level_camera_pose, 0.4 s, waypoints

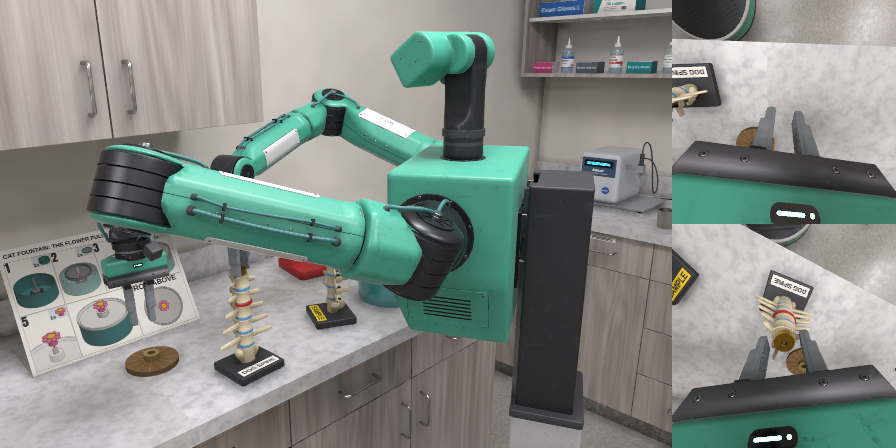R -218 433 1165, 1 100 1, -25 1 -97, 39. L -382 467 1001, 5 100 -7, -84 0 -55, 22. Base. Camera 679, -1 28 96, 100 3 0
R446608541501600501475501403039 L405617500505600493416500445022 B500500500

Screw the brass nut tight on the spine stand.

R445608541500600501526501404039
